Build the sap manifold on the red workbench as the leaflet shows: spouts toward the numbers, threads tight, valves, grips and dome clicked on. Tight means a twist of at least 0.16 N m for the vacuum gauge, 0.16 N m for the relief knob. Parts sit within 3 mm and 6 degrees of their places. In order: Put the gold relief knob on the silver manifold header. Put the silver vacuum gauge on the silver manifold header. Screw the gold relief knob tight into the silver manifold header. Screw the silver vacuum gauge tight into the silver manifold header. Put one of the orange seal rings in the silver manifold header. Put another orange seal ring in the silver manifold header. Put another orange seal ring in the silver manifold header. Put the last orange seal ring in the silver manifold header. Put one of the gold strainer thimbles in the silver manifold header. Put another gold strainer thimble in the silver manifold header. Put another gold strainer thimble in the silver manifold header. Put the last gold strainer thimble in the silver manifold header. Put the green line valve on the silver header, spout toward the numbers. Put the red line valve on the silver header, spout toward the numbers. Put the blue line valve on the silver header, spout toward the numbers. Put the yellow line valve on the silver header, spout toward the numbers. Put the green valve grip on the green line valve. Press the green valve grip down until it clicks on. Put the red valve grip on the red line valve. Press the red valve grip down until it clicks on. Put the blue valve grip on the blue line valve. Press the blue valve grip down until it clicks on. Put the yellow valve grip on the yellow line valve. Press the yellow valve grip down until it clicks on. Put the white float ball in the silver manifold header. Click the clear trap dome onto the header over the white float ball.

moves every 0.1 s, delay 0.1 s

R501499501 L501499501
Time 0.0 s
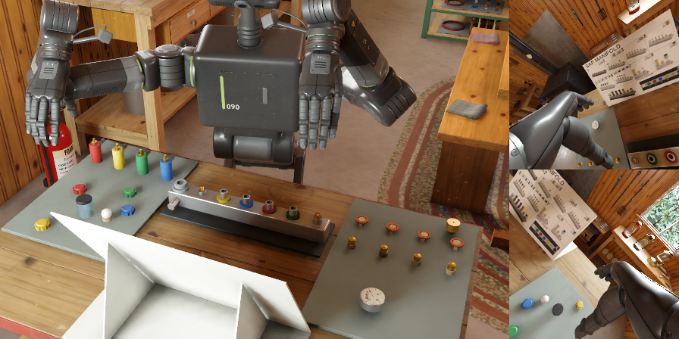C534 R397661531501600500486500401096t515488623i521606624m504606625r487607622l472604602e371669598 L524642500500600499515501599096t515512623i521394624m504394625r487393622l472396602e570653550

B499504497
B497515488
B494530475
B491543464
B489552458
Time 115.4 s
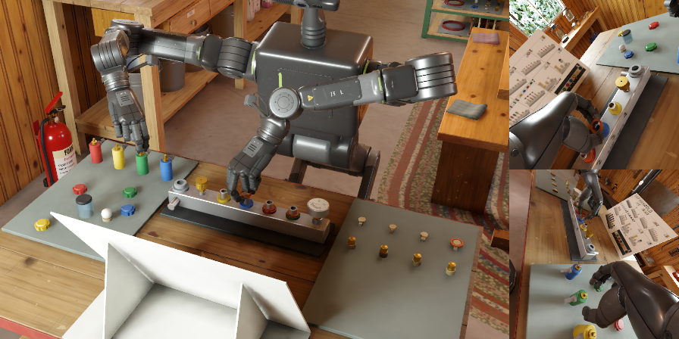C534 R424699578501600500546499411043t515518624i524575625m506575625r490540566l478539559e406666674 L493702529499600500578501563020t515472624i524438626m506437625r490458556l478459551e589636540

hold
hold
hold
hold
L502499500
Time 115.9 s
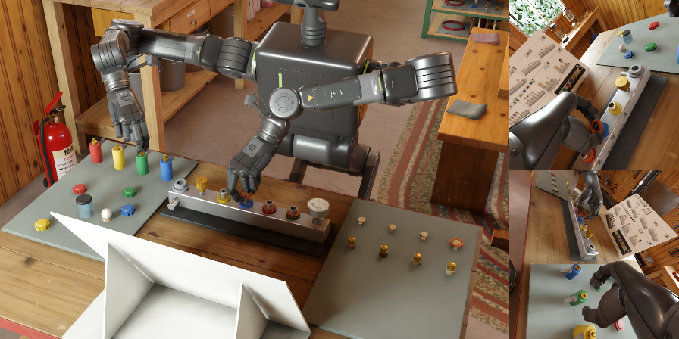C534 R424699578501600500546499411043t515518624i524575625m506575625r490540566l478539559e406666674 L493702529499600500578501563020t514472624i523438626m507436625r489457556l478459551e589636540

hold
hold
L502499501
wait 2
L501500501
L502502501
L502503501
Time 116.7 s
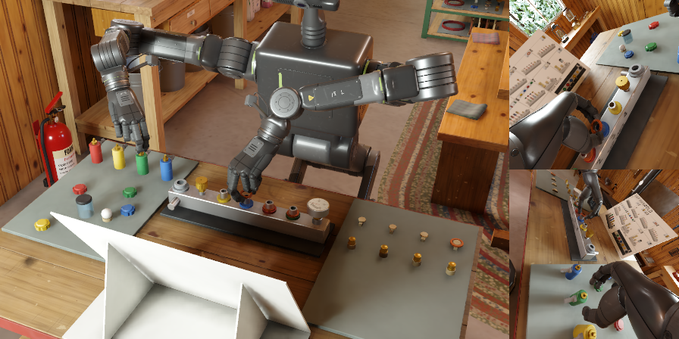C534 R424699578501600500546499411043t515518624i524575625m506575625r490540566l478539559e406666673 L493702530499600500578501563020t514472624i523438626m507436625r489457556l478459551e590636540

L502503501t502488497i499506498m499505498
L501503501
L501503501
L501504500
L501504500
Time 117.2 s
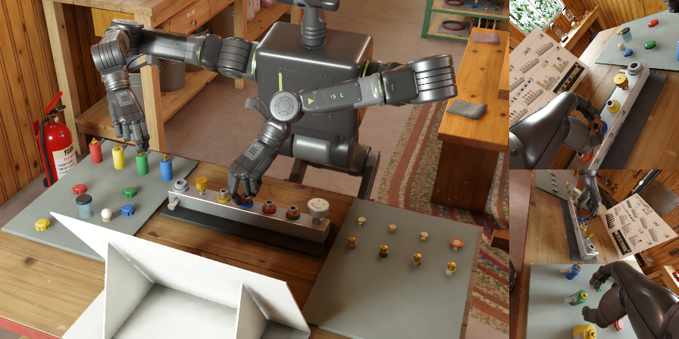C534 R424699578501600500546499411043t515518624i524575625m506575625r490540566l478539559e406666673 L493704530499600500578501563020t514472624i523438625m506436625r489457556l478459551e589637539

L501505500
L501504501
hold
hold
L501499501
hold
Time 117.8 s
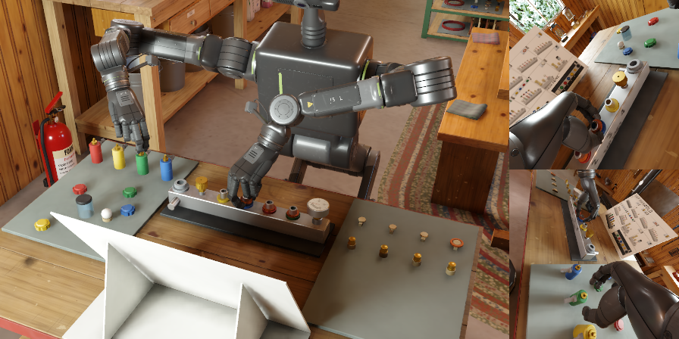C534 R424699578501600500546499411043t515518624i524575625m506575625r490540566l478539559e406666673 L493706530499600500578501563020t514472624i523438625m506436625r489457556l478459551e589638539

hold
L502499500
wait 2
Lt501493498i500504499m500503499
Lt500499500i500501500m500501500
Lt500501500i500499500m500499500
Lt500501500i499498500m500498500
Lt500502500i499498500m500497500
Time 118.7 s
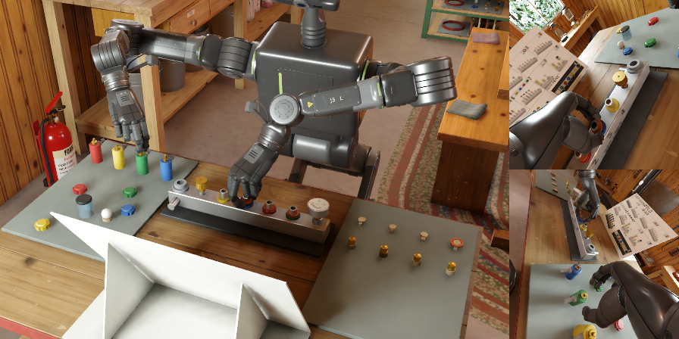C534 R424699578501600500545499411043t515518624i524575625m506575625r490540566l478539559e406666674 L493706530499600500578501563023t514474624i524437626m506435625r489457556l478459551e589638539

Lt500502500i500497500m500497500
L501499501t500507500i500490500m500493500r500501502l500501502
Lt501507500i500489500m500492500r500501504l501503503
Li500493500r501503505l501502505
Lr500501506
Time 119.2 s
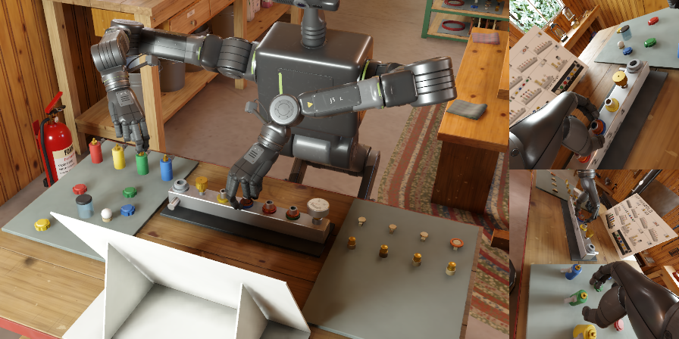C534 R424699578501600500546499411043t515518624i524575625m506575625r490540566l478539559e406666673 L493706530499600500578501563037t514480624i523427626m506428625r490458558l478460553e589638539

Lr500500504
Lr500499503l500500502
Lr500500502
Lr500500502l500500502
hold
Lr500500501l501500502
L502495500
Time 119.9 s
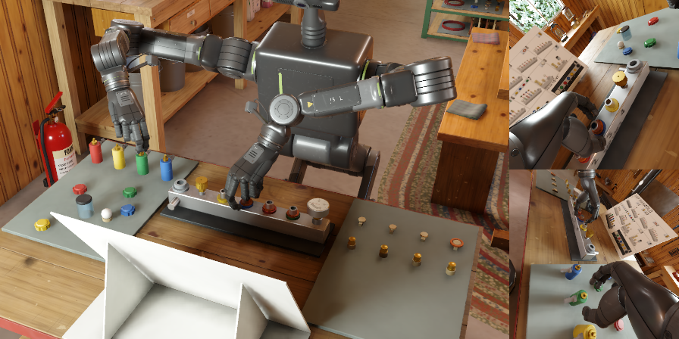C534 R424699578501600500546499411043t515518624i524575625m506575625r490540566l478539559e406666674 L493706530499600500578501563042t515482624i523425626m506425625r490459565l478461559e589638539

L503486500500501500500
L508474499
L519464497499502500500
L532461494499503500500
L543468492500506500500e546498508
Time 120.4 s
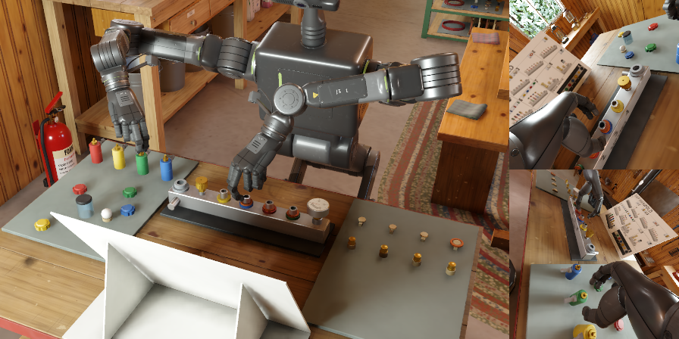C534 R424699578501600500546499411043t515518624i524575625m506575625r490540566l478539559e406666674 L496697529500600499579501562042t515482624i523425626m506425625r490459566l479461560e594635540

L550480490501509500500e553509507
L554490489501514500500e556519507
L557497488500517499500e556527508
L558501488500516499500e553529511
L558504488500514500500e550529515
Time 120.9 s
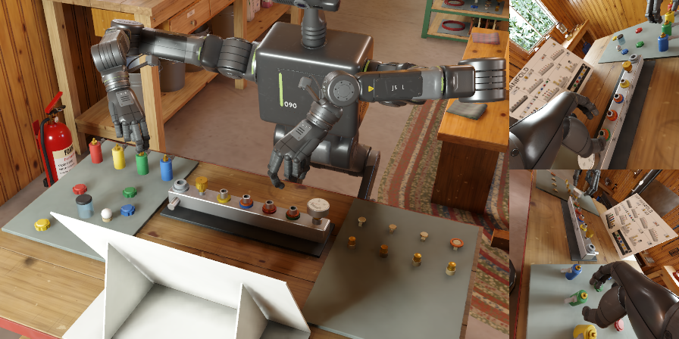C534 R425699578501600500546499411043t515518624i524575625m506575625r490540566l478539559e406667673 L523688523499600499590501544042t515482624i523425626m506425625r490459566l479461560e625644546

L559505488500512500500
L560506488500512500500
L560506488500512499500
L559506488500512499500
L560506488500512499500e529520524
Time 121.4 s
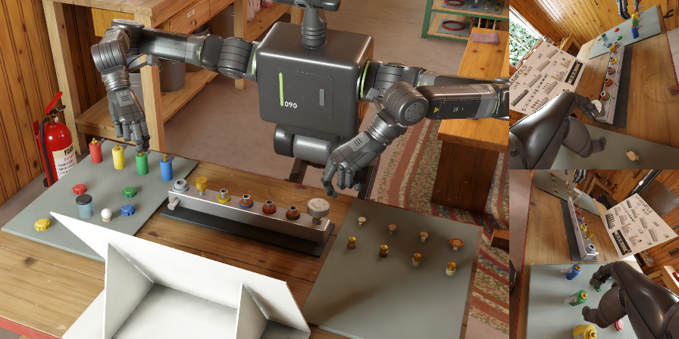C534 R425699578501600500546499411043t515518624i524575625m506575625r490540566l478539559e406667673 L550691517499600499597501526042t515482624i523425626m506425625r490459566l479461560e643656553

L559505488500511500500
L559505487500511500500
L559506487500512499500
L559507487500513499500
L556508488500514499500
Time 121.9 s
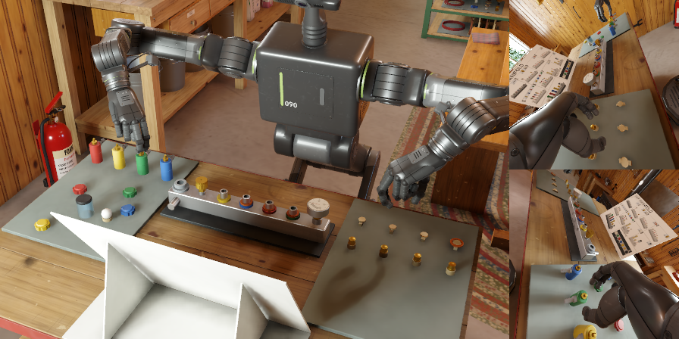C534 R425699578501600500546499411043t515518624i524575625m506575625r490540566l478539559e406666674 L579694511499600499600501506042t515482624i523425626m506425625r490459566l479461560e654665564

L552511489500514499500
L546517490500512499500
L537524492500508499500
L526528495500504499500
L515525497
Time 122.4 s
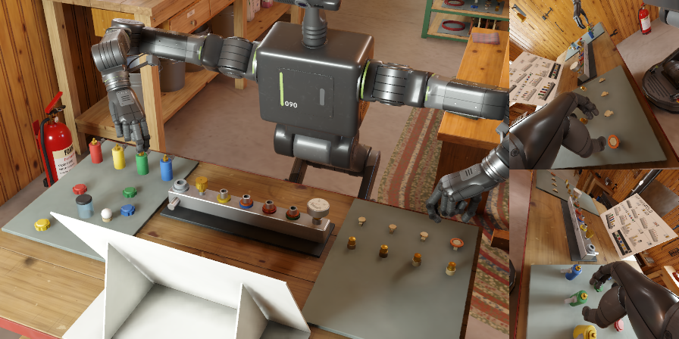C534 R425699578501600500546499411043t515518624i524575625m506575625r490540566l478539559e406666674 L603702505499600500599501486042t515482624i523425626m506425625r490459566l479461560e657669567

L506519499500501499500
L501512500
L500507501
L499503501
hold
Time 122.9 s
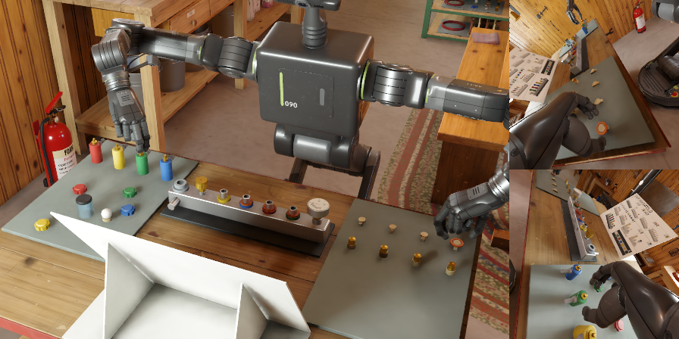C534 R425699578501600500546499411043t515518624i524575625m506575625r490540566l478539559e406666674 L608711505500600500599500484042t515482624i523425626m506425625r490459566l479461560e658671568

L500500501
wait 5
L499499501
L498499501
hold
hold
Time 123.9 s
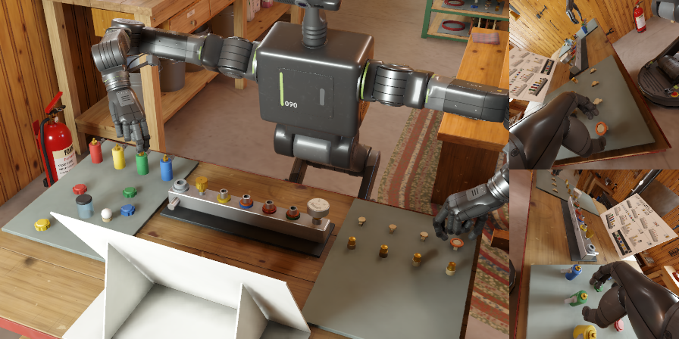C534 R425699578501600500546499411043t515518624i524575625m506575625r490540566l478539559e406666674 L607712505500600500599500484042t515482624i523425626m506425625r490459566l479461560e658671568

hold
L500504500
L500510499
L501512499
L501509500
L500504500
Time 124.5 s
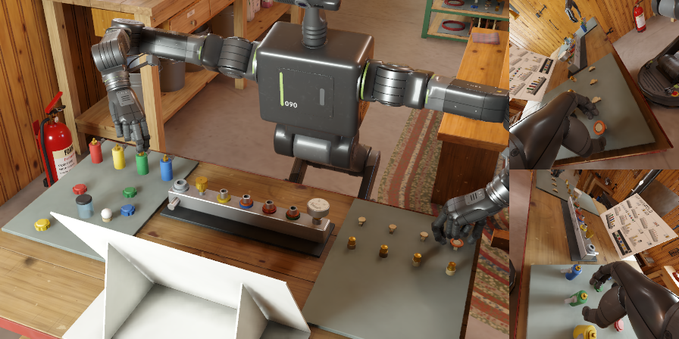C534 R425699578501600500546499411043t515518624i524575625m506575625r490540566l478539559e406666674 L607715504500600500599500484042t515482624i523425626m506425625r490459566l479461560e658672568

hold
hold
hold
Lt500495500i500506500m500506500
Lt500489500i500512500m500511500
Lt500489500i500513500m500512500
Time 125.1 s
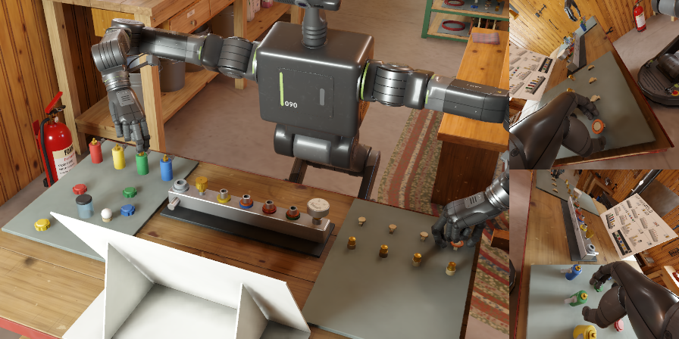C534 R425699578501600500546499411043t515518624i524575625m506575625r490540566l478539559e406666674 L607716504500600500599500484032t515477624i523431626m506431625r490459566l479461560e658672568

Lt500490500i500507500m500505500
Lt500501500i500502499
Lt501496499i500503499m500502499r500500499l500500499
Lt501491497i499506498m500505498r500500497l500500497
Lt501488496i499506498m500505497
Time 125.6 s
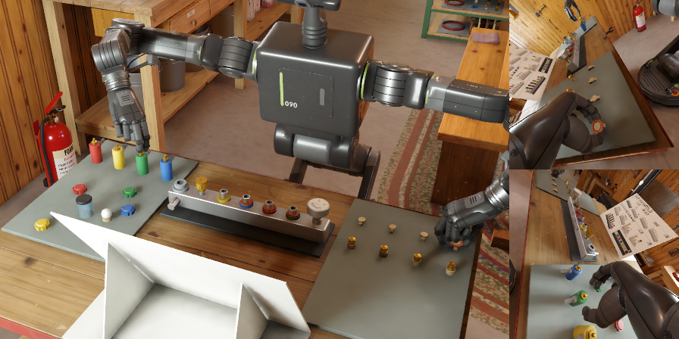C534 R425699578501600500546499411043t515518624i524575625m506575625r490540566l478539559e406666674 L607716504500600500599500484021t515473624i524437626m506436625r490459565l479461559e658672568

Lt501489497i499506498m500505498r500500497l501500497
Lt501488497i499508498m500506498r500500497l501499497
hold
Lr500500497l500500498
Li499507498l500500498
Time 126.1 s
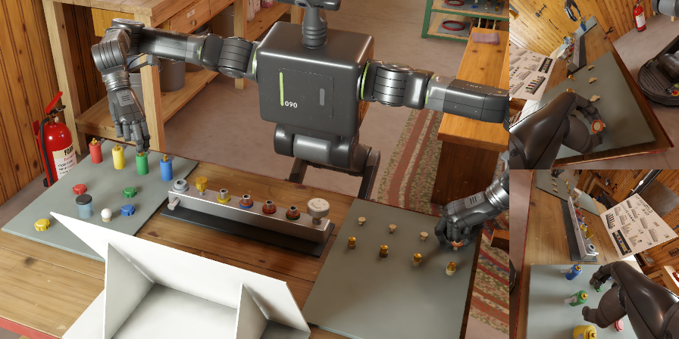C534 R425699578501600500546499411043t515518624i524575625m506575625r490540566l478539559e406666674 L607716504500600500599500484020t515472624i524438625m506437625r490460560l479460554e658672568

Lt501487497r500499497l500500498
L500494501
L499484501500499500500r500499498l500499498
L492471502500498500500
L480461505500498500500e497490496
Re501502500 L467461508500496500500r499499499l500499499e495489494
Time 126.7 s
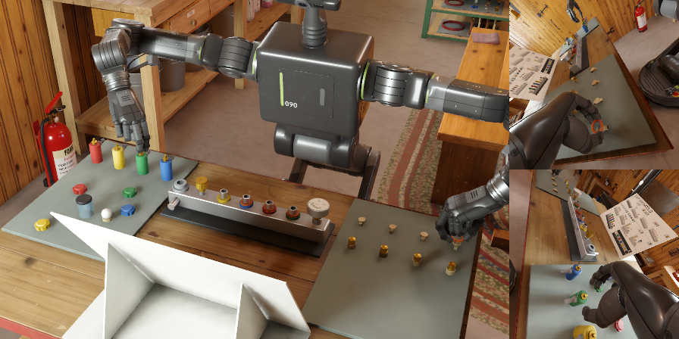C534 R425699578501600500546499411043t515518624i524575625m506575625r490540566l478539559e406666674 L606711504500600500599500485020t515472624i524438625m506437625r490459557l479459551e658671568

L457468510500493500500e494490494
L450478512500490500500e494492493
L445483513500487501500e494491493
L444489515500486501500e492490491
L443493516500487501500e489489488
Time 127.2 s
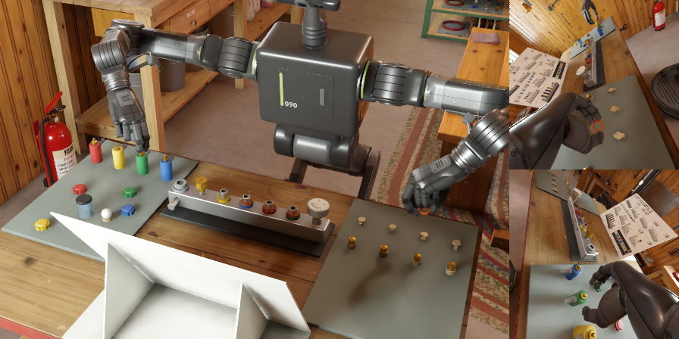C534 R425699578501600500545499411043t515518624i524575625m506575625r490540566l478539559e406667673 L585697509500600500600500499020t515472624i524438625m506437625r490458556l478458551e655666564

L442494516500489500500
L442494515500490500500
L442494514499490501500
L443495514499490501500e472478479
L442494515500489501500e468474479
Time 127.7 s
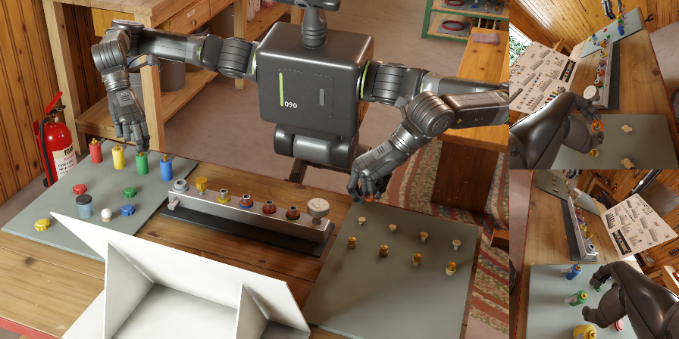C534 R425699578501600500546499411043t515518624i524575625m506575625r490540566l478539559e406667673 L553693517500600500598500520020t515472624i524438625m506437625r490458556l478458551e643656553

L443493515500489501500e462473479
L442493515500489501500e457472480
L443493515500490500500e452472482
L443493515500490500500e448470486
L443493515499490501500
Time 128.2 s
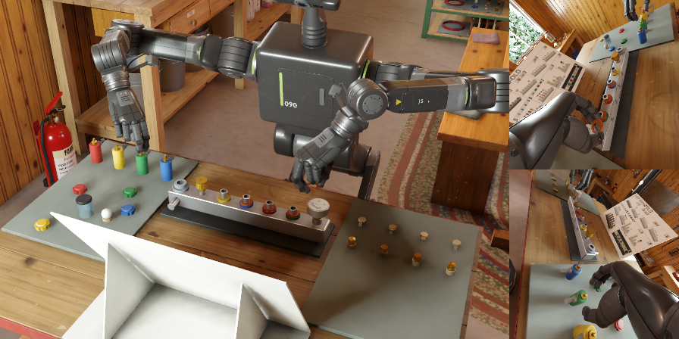C534 R425699578501600500546499411043t515518624i524575625m506575625r490540566l478539559e406667673 L527691524500600500593500536020t515472624i524438625m506437625r490458556l478458551e626645545

L442493515499489501500
L443493514500488501500
L444495514500488501500e438479501
L447500513500487501500e439481506
L454508512499489501500
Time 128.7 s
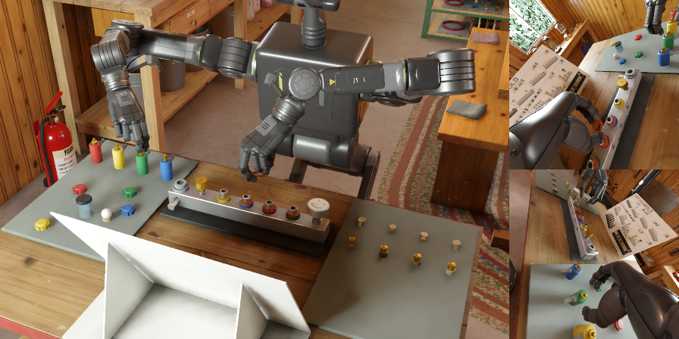C534 R424699578501600500546499411043t515518624i524575625m506575625r490540566l478539559e406667673 L495688531500600500584500554020t515472624i524438625m506437625r490458556l478458551e591631543

L463519510499492501500
L476523506
L488522503500498500500
L497516501t502487497i498507498r500499500
L501511501
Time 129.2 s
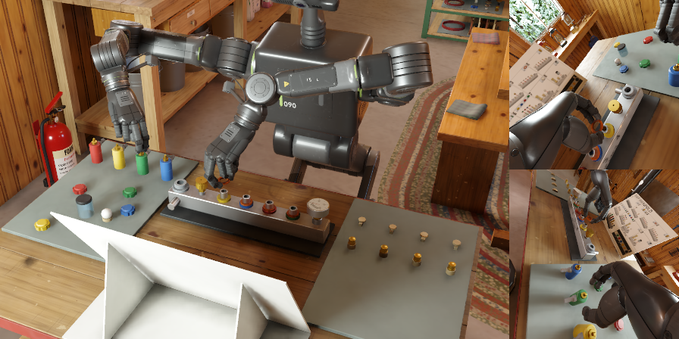C534 R424699578501600500546499411043t515518624i524575625m506575625r490540566l478539559e406667673 L480698535500600499578500563020t515472624i524438625m506437625r490458556l478458551e576633543

L502506501
L502503501500500501500
L501502501
L501500500
hold
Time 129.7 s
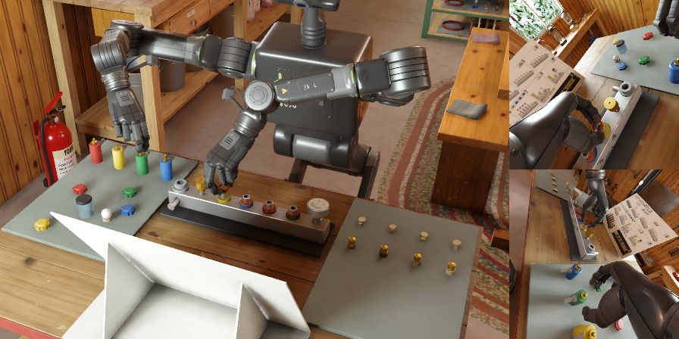C534 R424699578501600500546499411043t515518624i524575625m506575625r490540566l478539559e406667673 L480701535499600499578501563020t516472624i524438626m506437625r490457556l478458551e576633542

hold
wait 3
L503499500
Le499497502
hold
hold
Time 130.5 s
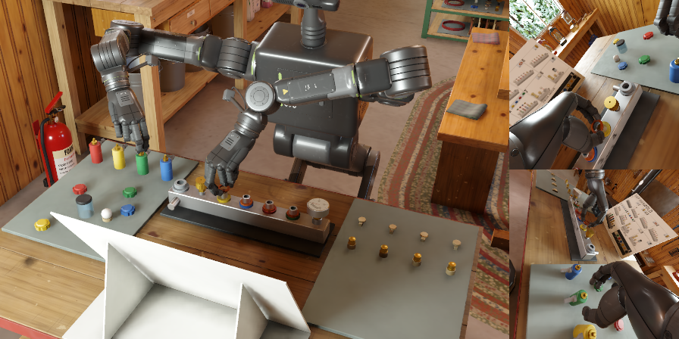C534 R424699578501600500546499411043t515518624i524575625m506575625r490540566l478539559e406667673 L481701535499600499578501563020t516472624i524438626m506437625r490457556l478458551e576633542

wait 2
L501501501
L500502502
L501503502
L501503501
L502503501t500487497m500505499
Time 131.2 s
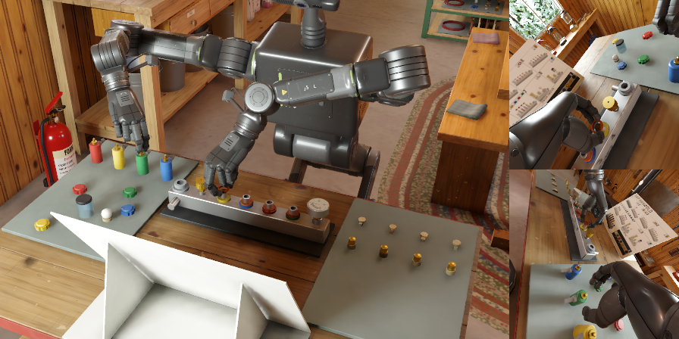C534 R424699578501600500546499411043t515518624i524575625m506575625r490540566l478539559e406667673 L480702535499600499578501563020t516472624i524438626m506437625r490457556l478458551e576633543

L501503501
L501504501
L501505500
L501505500
L501504501
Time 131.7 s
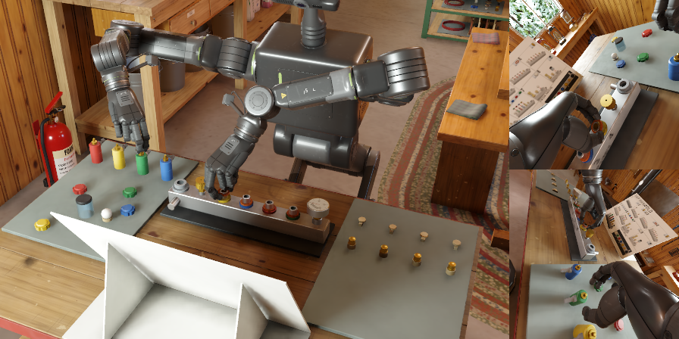C534 R424699578501600500546499411043t515518624i524575625m506575625r490540566l478539559e406667673 L480704535499600499578501563020t515472624i524438626m506436626r490457556l478458551e575634542

hold
L502500501
hold
hold
Lt501494499i500504499m500503499
Lt500501500i500501500m500501500
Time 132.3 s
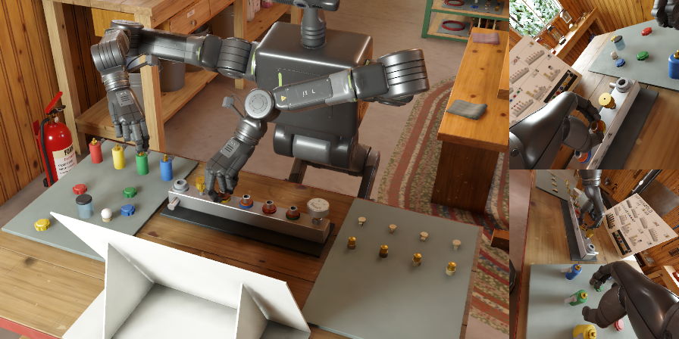C534 R424699578501600500546499411043t515518624i524575625m506575625r490540566l478539559e406667673 L480705535499600499578501563020t515471624i524438626m506436626r490457556l478458551e575635542

Li500499500m500499500
Lt500501500i499498500m500498500
L501499500t500501500i500497500m500497500
Lt500502500i500497500m500497500
Lt500508500i500491500m500492500r500502503l500501503
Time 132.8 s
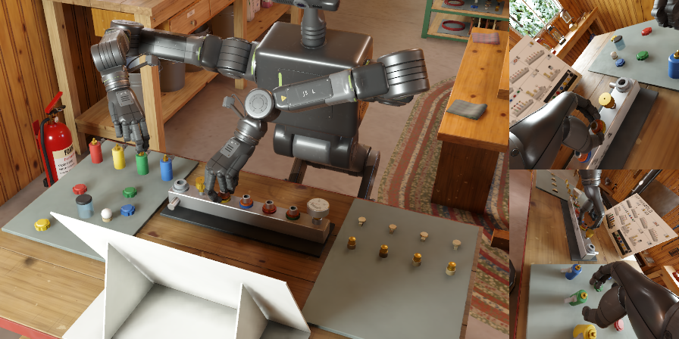C534 R424699578501600500546499411043t515518624i524575625m506575625r490540566l478539559e406667673 L480706535499600499578501563025t515474625i524435626m506434626r490457556l478458551e575635542

Lt500506500r500503504
Lt500503500r500502506l501502506
Lm500499500l501501503
Lm500500499
Lr500500502l500500502
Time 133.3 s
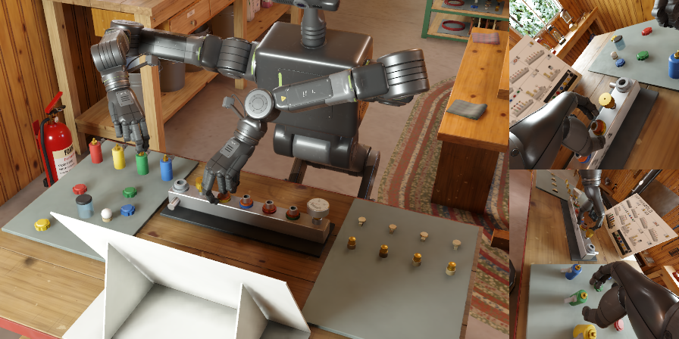C534 R424699578501600500546499411043t515518624i524575625m506575625r490540566l478539559e406667673 L480706535499600499578501563039t515480625i524426626m506426626r490460562l479461556e575635542

Lr500500502
Lr500500502
Lr500500502l500500502
hold
L502494500l501500501
L503485500
L510476497
L523471491500499500500e524488504
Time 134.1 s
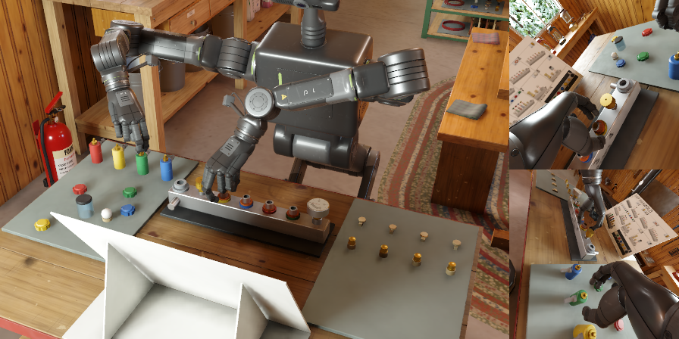C534 R424699578501600500546499411043t515518624i524575625m506575625r490540566l478539559e406667673 L481703535499600500578501563038t515480625i524426626m506426625r490460566l479461559e576634542

L537475485500498500500
L547484480500498500500
L553492478500498500500
L554495476500498500500e551506502
L553494477500498500500e549505506
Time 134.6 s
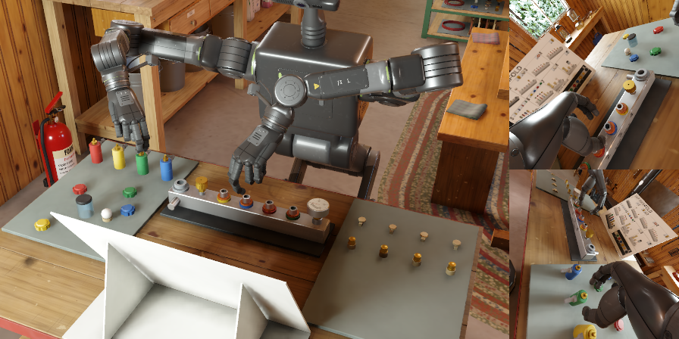C534 R425699578501600500546499411043t515518624i524575625m506575625r490540566l478539559e406667673 L498694527499600499576501565038t515479625i524426626m506426625r490460566l479461559e595632542

L552494478500498499500
L553494478500498499500
L552494478500498500500
L552494477500498500500e543516512
L553494477500498500500e541515515
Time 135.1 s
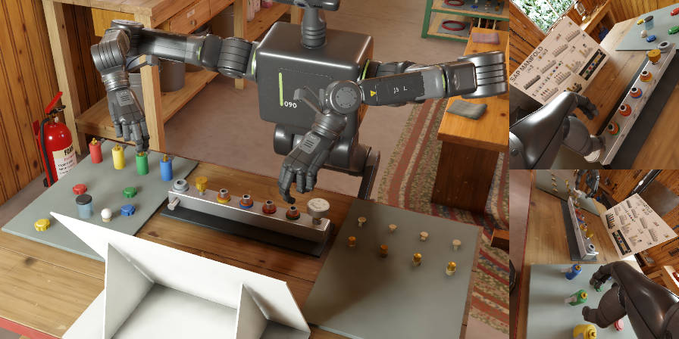C534 R424699578501600500545499411043t515518624i524575625m506575625r490540566l478539559e406667674 L524691516499600499574501567038t515479625i524426626m506426625r490460566l479461559e620638546

L550501479500498499500
L547511480500497499500
L537524485
L524532490
L512532496
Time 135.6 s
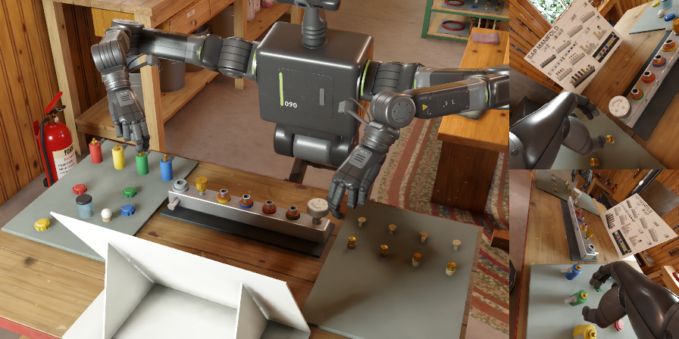C534 R425699578501600500546499411043t515518624i524575625m506575625r490540566l478539559e406667673 L549697505500600499571501570038t515479625i524426626m506426625r490460566l479461559e639650552

L504526499
L501517500e501504499
L501511501
L501505501
L501503501
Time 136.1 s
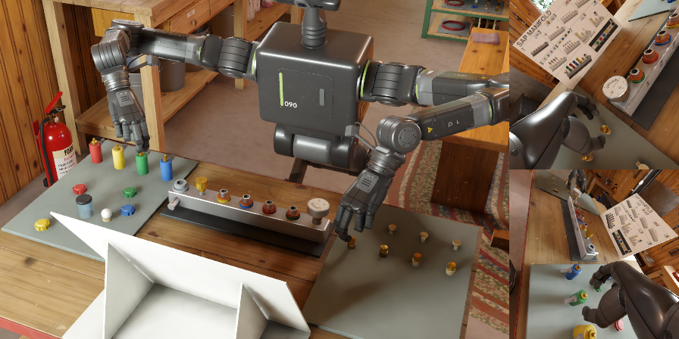C534 R425699578501600500546499411043t515518624i524575625m506575625r490540566l478539559e406667673 L550707504500600499571501570038t515479625i524426626m506426625r490460566l479461559e640653552

hold
L500500501
hold
hold
L501499501
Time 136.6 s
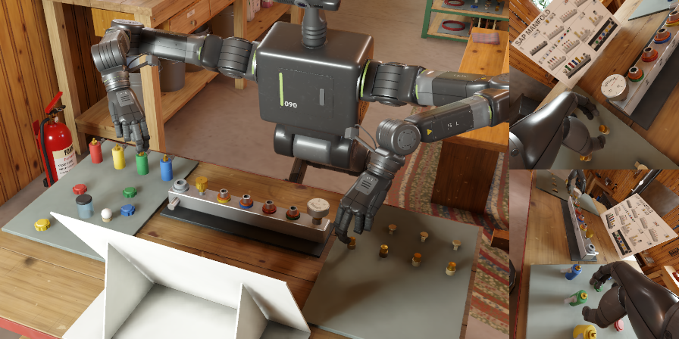C534 R425699578501600500546499411043t515518624i524575625m506575625r490540566l478539559e406667673 L550708504500600499571501570038t515479625i524426626m506426625r490460566l479461559e640653552

L501500501t500497500i500504500m500503500
L502506501i500503500m500501500
L503512502t501492499i500505499m500503499r500500499l500500499
L503514502t500499500i500502500m499500500r500500501l500500501
L501511502t500496499i500503499m500502500r500500499l500501500
L500506501t500502500i500499500m500502501r500500501l500500501
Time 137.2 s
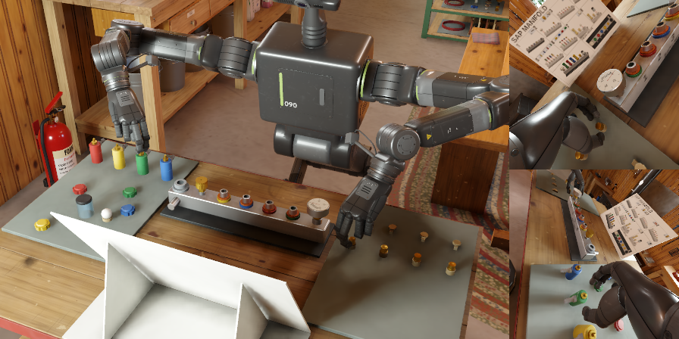C534 R425699578501600500546499411043t515518624i524575625m506575625r490540566l478539559e406667673 L551713504500600499571501570030t515474624i524431625m506429625r490460566l479461559e640655551

Li500499500
Lm500501500
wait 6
Lt500496500i500505500m500505500
hold
Lt500496500i500505500m500505500
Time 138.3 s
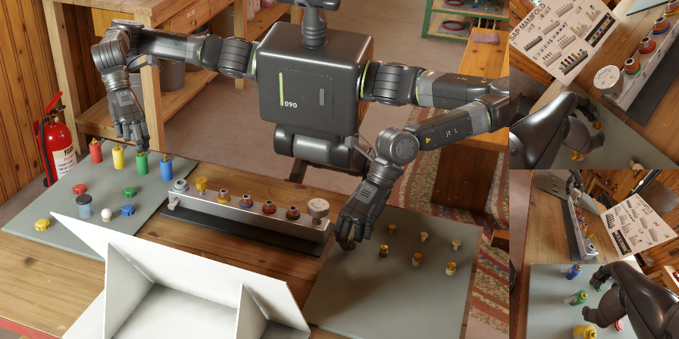C534 R425699578501600500546499411043t515518624i524575625m506575625r490540566l478539559e406667673 L551714504500600499571501570028t515475624i524432625m506432625r490460566l479461560e640655551

Lt500496500i500505500m500505500
Li500505500m500505500
Lt500497500i500505500m500505500
Lt500497500i500505500m500505500
Lt500496500i500505500m500505500
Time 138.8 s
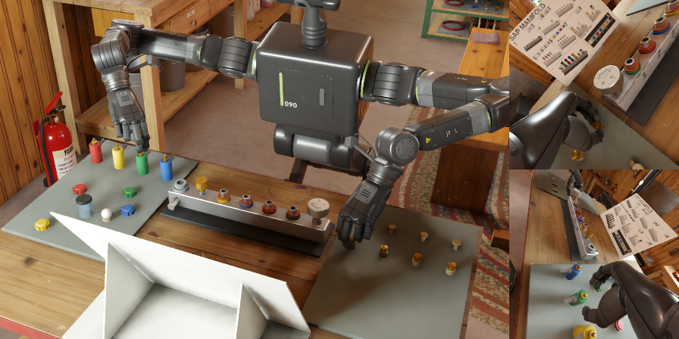C534 R425699578501600500546499411043t515518624i524575625m506575625r490540566l478539559e406667673 L551714504500600499571501570013t515469624i524441626m506441625r490460566l479461560e640655551

Lt500496500i500506500m500505500
L500499501t500499500i500502499m500501499
Lt500491497i499504498m500505497r500500498l500500498
Lt501483493i498507496m499508495r500500497
Lt502478491i497510496m499511494r500500497l501500497
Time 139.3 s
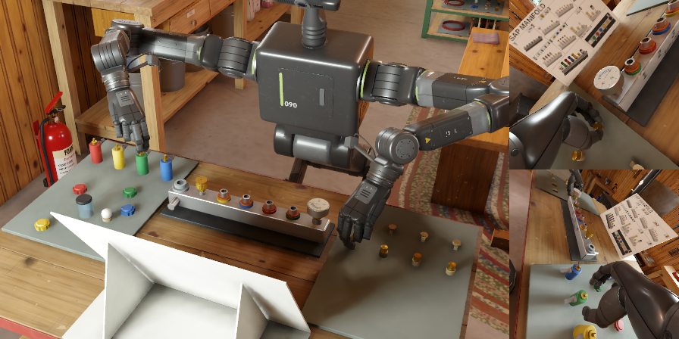C534 R425699577501600500546499411043t515518624i524575625m506575625r490540566l478539559e406667673 L551714504500600499571501570007t515466624i524444625m506443626r490460565l478461559e640655551

Lt502480493m499512494r500500497
Lt502485495i498509497m500511495r500500497l501499497
Lt501488496i499508497m500509496r500500497
Lr500500497l500500498
Lr500499497l500500498
